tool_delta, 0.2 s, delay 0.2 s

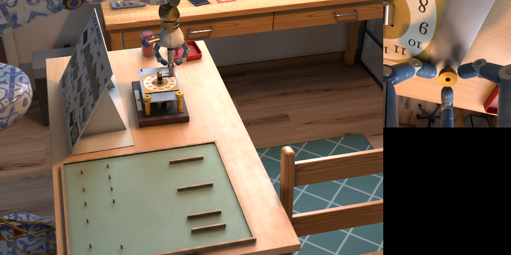R -84 1095 1827, 0 100 0, -1 0 100, 33, tips 0 -24 133, 21 12 133, -21 12 133. Base. Camera 1183, -1 59 80, 100 2 0

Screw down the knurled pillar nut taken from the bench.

R501501501500501389501t500500500i500500500m500501500 B500500500
